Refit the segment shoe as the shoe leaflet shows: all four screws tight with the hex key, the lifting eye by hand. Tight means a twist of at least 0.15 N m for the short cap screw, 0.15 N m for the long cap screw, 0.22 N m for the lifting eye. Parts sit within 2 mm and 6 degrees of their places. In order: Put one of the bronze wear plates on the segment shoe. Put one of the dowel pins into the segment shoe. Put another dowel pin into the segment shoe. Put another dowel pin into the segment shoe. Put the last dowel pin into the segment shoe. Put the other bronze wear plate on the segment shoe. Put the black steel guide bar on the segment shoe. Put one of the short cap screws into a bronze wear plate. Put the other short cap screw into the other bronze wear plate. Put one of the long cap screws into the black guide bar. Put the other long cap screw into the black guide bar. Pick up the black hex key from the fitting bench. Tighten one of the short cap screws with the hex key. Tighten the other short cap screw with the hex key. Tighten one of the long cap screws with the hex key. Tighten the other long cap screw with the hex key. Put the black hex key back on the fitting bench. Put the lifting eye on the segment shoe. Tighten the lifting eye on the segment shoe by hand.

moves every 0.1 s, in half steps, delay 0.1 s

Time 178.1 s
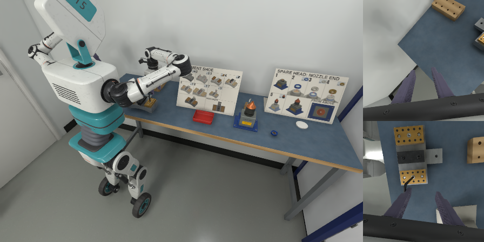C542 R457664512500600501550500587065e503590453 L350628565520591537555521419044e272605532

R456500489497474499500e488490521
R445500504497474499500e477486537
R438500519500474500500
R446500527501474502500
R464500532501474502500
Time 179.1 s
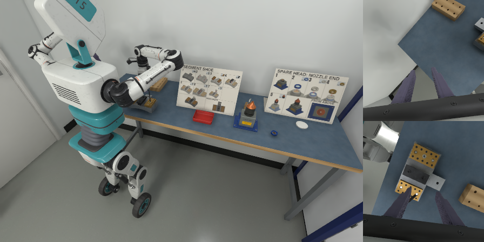C542 R441664522500600500501500600066e494590468 L350628564520591537555521419044e273605532

R546500507502474499500
R542500493502474499500e521498471
R530500480500474500500
R514500471500474500500
R502500467500474500500
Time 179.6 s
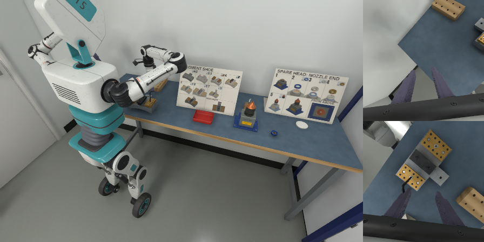C542 R450664520500600500476500597065e498591463 L350628564520591537555521419044e272605532

R491500465500474500500
R480500463500474500500
R466500468500474500500
R454500476499472498500
R454500486497472499500
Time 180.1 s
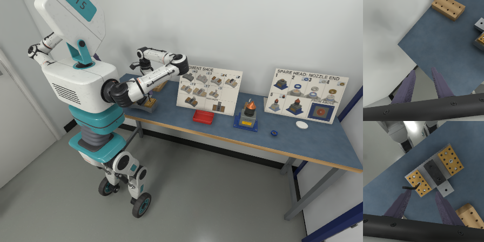C542 R445664511500600501452499588065e500592459 L350628564520591537555521419044e272605532

R463500492498474501500
R480500492498476501500
R496502491500476500500e502496496
R525510487505484497500
R549518486509496492500
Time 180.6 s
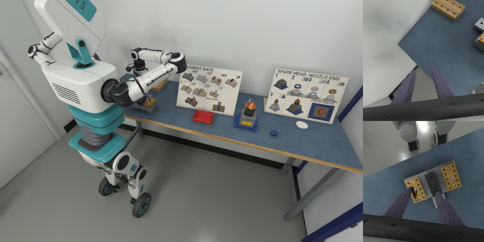C542 R439664509501600501433500574065e498591463 L350628565520591537555521419044e272605532

R538526488
R514528495
R500518500
R498506501
hold
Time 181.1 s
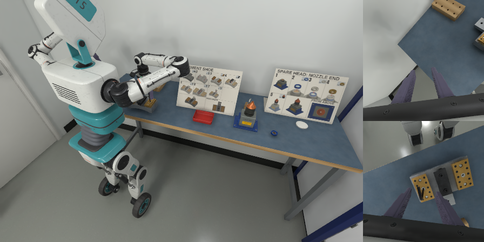C542 R445670507504600504433500574065e501594458 L350628565520591537555521419044e272605532

hold
R501500502500500500460
R501500502500500500460
R500500500500500500460
hold
R500500500500500500460
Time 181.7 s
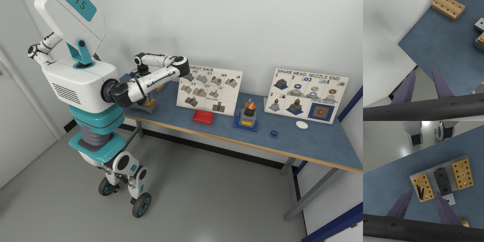C542 R445670507504600504433500574049e501594458 L350628564520591537555521419044e272605532

R500500500500500500473
hold
hold
hold
hold
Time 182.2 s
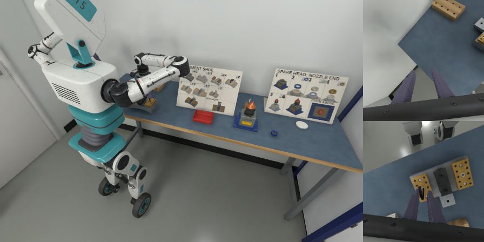C542 R445670507504600504433500574009e501594458 L350628564520591537555521419044e272605532

hold
hold
R501500502499508503500
R502500503495522506500
R502500503494544509500
R502500503496570505500e501494497
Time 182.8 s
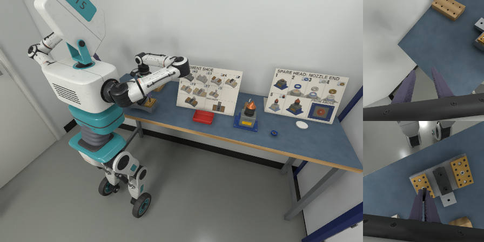C542 R446670507502600502439500579005e502595458 L350628564520591537555521419044e272605532

R501500502499586503500
R500500500500592500500
R500500500500592500500e496486501
R500500500500592500500
R500500500499592498500
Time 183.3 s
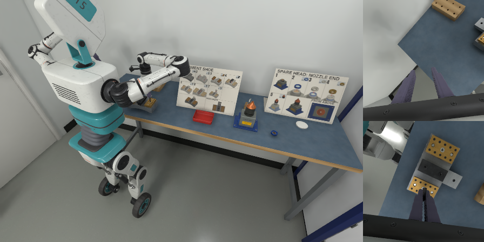C542 R446670508499600500512500599005e502593458 L350628565520591537555521419044e272605532

R500500500499594498500e495490503
R500500500498574501500
R502500499499536503500
hold
hold
